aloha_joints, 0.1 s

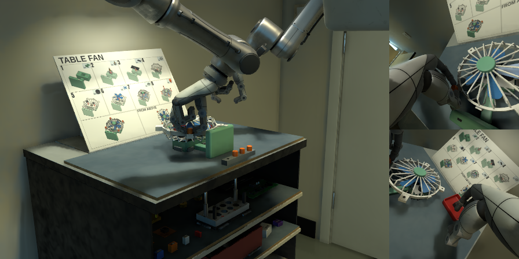R joints 80 57 -122 99 9 -13 93, 647 -196 113, 0 1 -100, 79 61 1, 22, tips 15 24 122, 17 78 123, 7 47 80, -11 44 71. L joints 77 20 -108 104 55 -95 162, 557 29 75, 0 0 -100, -61 -79 -1, 5, tips 17 -35 122, 19 -64 124, 7 -49 68, -11 -46 61. Torso joints 834. Camera -245 675 346, 75 -62 -25, -64 -77 -2
[1.351, 0.355, -1.877, 1.808, 0.962, -1.651, 2.828, 0.05, 0.017, -0.035, 0.122, 0.019, -0.064, 0.124, 0.007, -0.049, 0.068, -0.011, -0.046, 0.061, 1.396, 0.993, -2.125, 1.727, 0.151, -0.234, 1.620, 0.22, 0.015, 0.024, 0.122, 0.017, 0.078, 0.123, 0.007, 0.047, 0.080, -0.011, 0.044, 0.071, 0.834]

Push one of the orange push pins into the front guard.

[1.371, 0.372, -1.852, 1.846, 0.982, -1.678, 2.829, 0.15, 0.015, -0.026, 0.122, 0.017, -0.073, 0.123, 0.007, -0.048, 0.073, -0.011, -0.044, 0.066, 1.396, 0.994, -2.125, 1.728, 0.150, -0.235, 1.621, 0.22, 0.015, 0.024, 0.122, 0.017, 0.078, 0.123, 0.007, 0.047, 0.079, -0.011, 0.044, 0.071, 0.834]
